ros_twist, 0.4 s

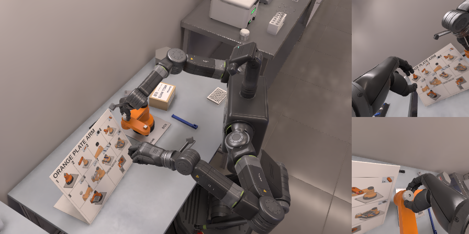R 537 23 211, 0 1 -100, 56 -83 -1, 26, tips 14 25 124, 24 67 126, 6 67 125, -10 43 56, -22 42 51. L 400 370 373, 51 -14 -85, -82 22 -53, 30, tips 15 -24 124, 24 -69 126, 6 -69 125, -10 -40 66, -22 -40 59. Base. Camera 222 1128 1423, 5 -69 -73, -99 -14 7

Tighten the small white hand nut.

right_twist: {linear: {x: -0.001, y: -0.001, z: -0.002}, angular: {x: -0.02, y: 0.00, z: -0.16}}
right_gripper: {position: 0.011}
right_thumb: {thumb_x: 0.003, thumb_y: -0.005, thumb_z: 0.000}
right_index: {index_x: 0.000, index_y: 0.000, index_z: 0.000}
right_middle: {middle_x: 0.000, middle_y: 0.004, middle_z: 0.002}
right_ring: {ring_x: 0.000, ring_y: 0.000, ring_z: 0.000}
right_little: {little_x: 0.000, little_y: 0.000, little_z: 0.000}
left_twist: {linear: {x: 0.001, y: 0.000, z: 0.000}, angular: {x: 0.00, y: 0.00, z: 0.00}}
left_gripper: {position: 0.030}
left_thumb: {thumb_x: 0.000, thumb_y: 0.000, thumb_z: 0.000}
left_index: {index_x: 0.000, index_y: 0.000, index_z: 0.000}
left_middle: {middle_x: 0.000, middle_y: 0.000, middle_z: 0.000}
left_ring: {ring_x: 0.000, ring_y: 0.000, ring_z: 0.000}
left_little: {little_x: 0.000, little_y: 0.000, little_z: 0.000}
cmd_vel: {linear: {x: 0.000, y: 0.000}, angular: {z: 0.000}}
